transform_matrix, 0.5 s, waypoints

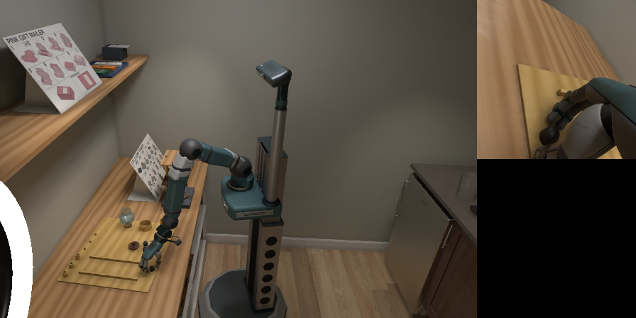R 516 255 25, 0 0 -100, 89 46 0, 34, tips 15 23 125, 23 71 125, 6 71 125. Base. Camera 416 1514 1252, -20 -86 -47, -98 20 4
matrix: -0.465 0.885 0.001 0.516 0.885 0.465 -0.002 0.255 -0.002 0.000 -1.000 0.025; gripper: 0.034; thumb: 0.015 0.023 0.125; index: 0.023 0.071 0.125; middle: 0.006 0.071 0.125
base: 0.000 0.000 0.000

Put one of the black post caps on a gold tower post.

matrix: -0.458 0.889 0.004 0.516 0.889 0.458 0.005 0.255 0.003 0.005 -1.000 0.025; gripper: 0.016; thumb: 0.015 0.032 0.125; index: 0.023 0.064 0.125; middle: 0.006 0.063 0.125
base: 0.000 0.000 0.001
